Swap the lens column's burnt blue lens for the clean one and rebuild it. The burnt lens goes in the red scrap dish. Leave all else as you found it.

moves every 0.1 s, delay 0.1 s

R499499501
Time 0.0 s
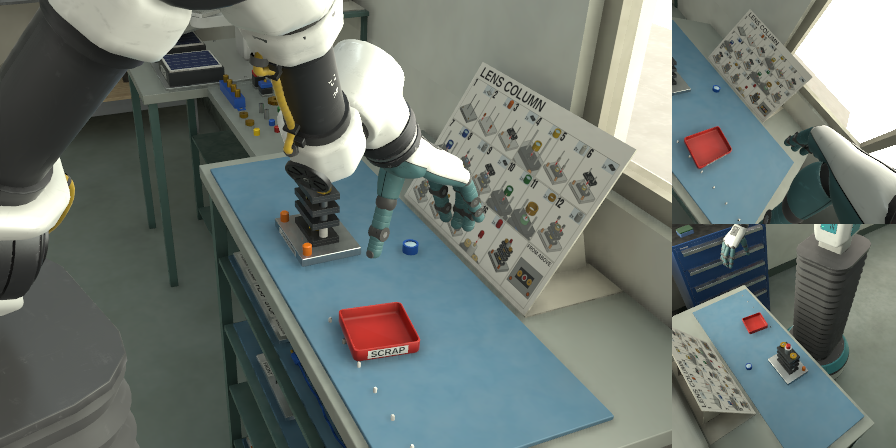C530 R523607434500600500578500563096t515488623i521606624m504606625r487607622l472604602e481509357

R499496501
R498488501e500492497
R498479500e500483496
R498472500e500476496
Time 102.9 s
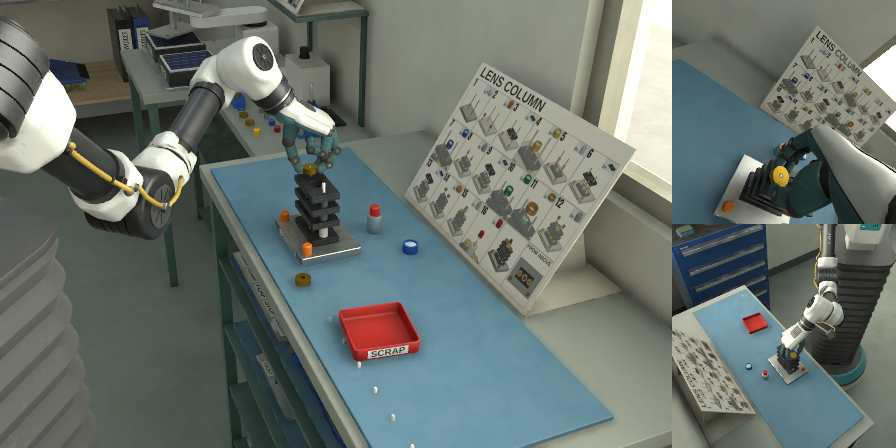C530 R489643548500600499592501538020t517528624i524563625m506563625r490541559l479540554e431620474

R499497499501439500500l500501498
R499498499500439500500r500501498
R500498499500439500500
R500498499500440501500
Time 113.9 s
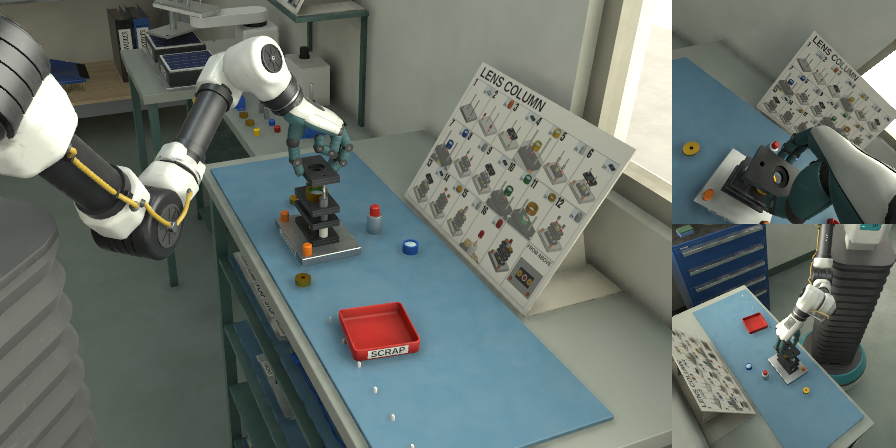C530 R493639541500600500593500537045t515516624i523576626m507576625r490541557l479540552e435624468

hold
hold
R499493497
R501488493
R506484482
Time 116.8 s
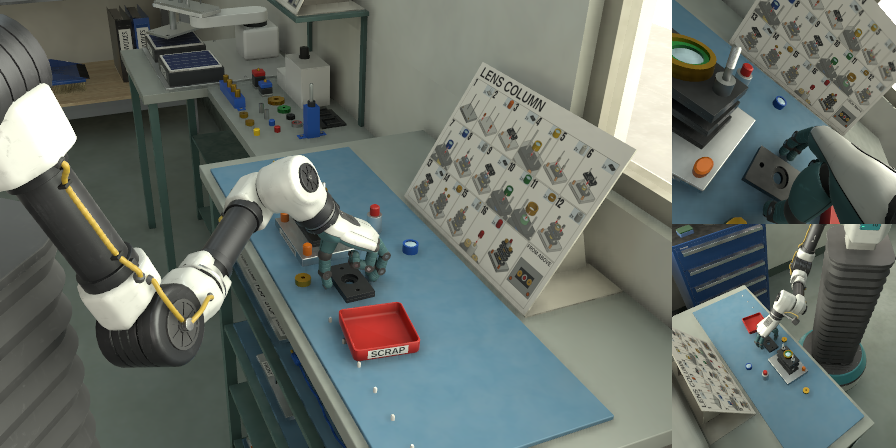C530 R507672506500600500593500537062t515508625i523585626m507585626r490541561l478540554e446636426

Rr500500502
Rt500501500r500500502l500500502
hold
hold
R499492500
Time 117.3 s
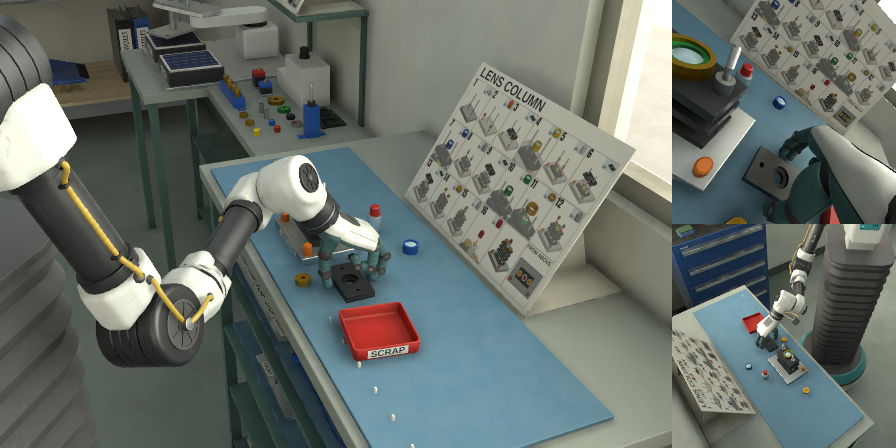C530 R507672506500600500593500537062t515508625i523585626m507586626r490540566l478539559e446636426

R499484500t500505500i501495500m500494500
R498471501500501500500t500511500i501489500m500488500
R497460503500503500500t500511500i500489500m500487500
R496452508500504500500t500511500i500488500m500487500
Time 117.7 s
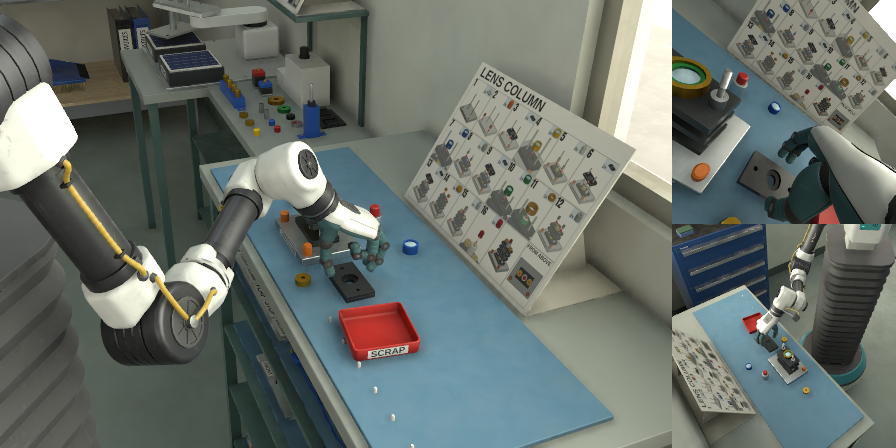C530 R507665506500600500593500536047t515515625i524578626m507577626r490540566l478539559e448635427

R493450513500505500500t500510500i500488500m500494500
R490453520500505500500t500509500i500494500m500494500
R487457527500505500500t500504500i500495500m500496500
R484464534499505500500t500501499i500497499m500497499
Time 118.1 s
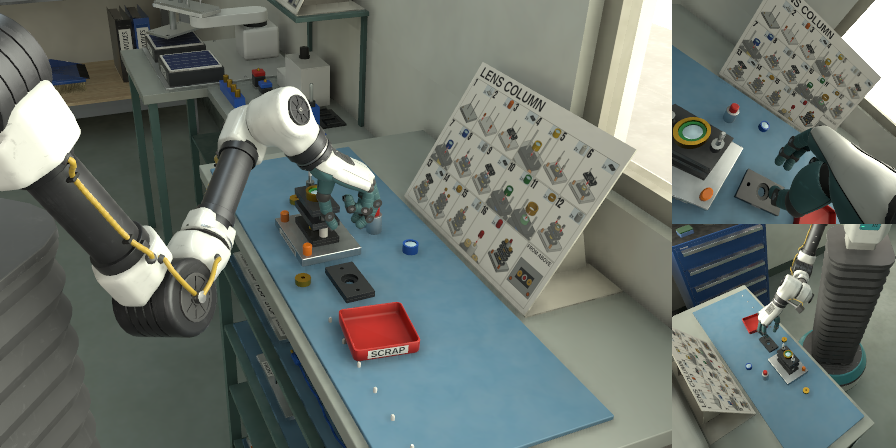C530 R504647512500600501595500530025t515527625i524566626m507567626r490540566l478539559e448633437

R482472538499504500500t501507498i499495499m499495498r500500499l501500499
R481482539500504500500t500502500i500500499m500499500r500500501l501500500
R482491537500504500500i500501500
R486500526r500500501l500500501
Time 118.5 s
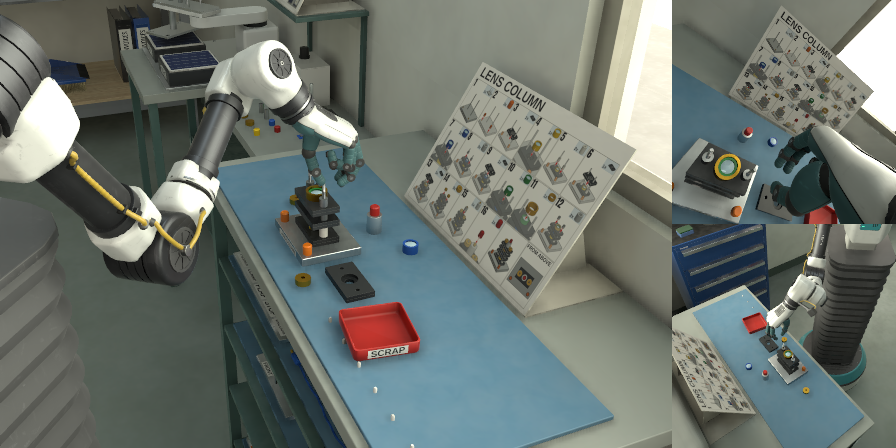C530 R498637525500600500597500525017t515531623i523563625m506563625r490540566l479539559e441628458

R492504514t500499500m500501500
R497504504
hold
hold
